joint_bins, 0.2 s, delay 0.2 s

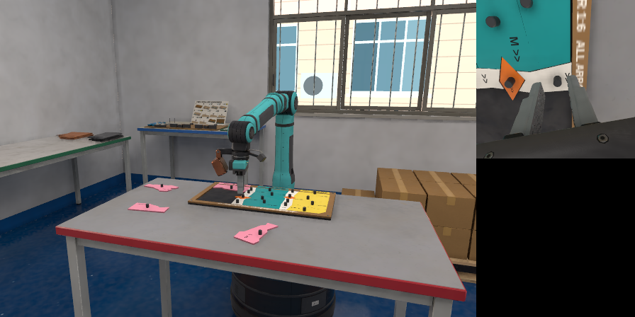R joints 6 -5 108 0 77 73, 598 -62 70, -1 -1 -100, 98 18 -1, 28. Base. Camera 1852 340 477, -93 -31 -21, -31 95 0

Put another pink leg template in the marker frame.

119 144 110 128 130 137 64 128 128 128
